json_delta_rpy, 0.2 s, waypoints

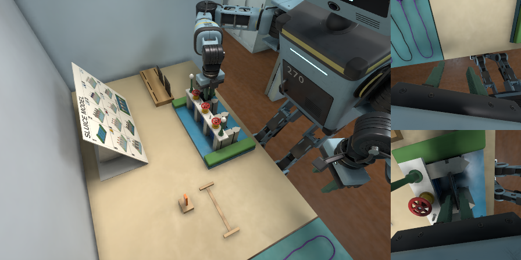R 426 -201 123, 1 0 -100, -100 0 -1, 16. L 363 328 232, -1 0 -100, -39 -92 1, 48. Base. Camera 789 382 757, -28 -54 -79, -90 44 1

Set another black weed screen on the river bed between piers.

{"right": {"position": {"x": -0.2, "y": 0.1, "z": 0.1}}, "left": {"position": {"x": 0.0, "y": 0.0, "z": 0.1}}}
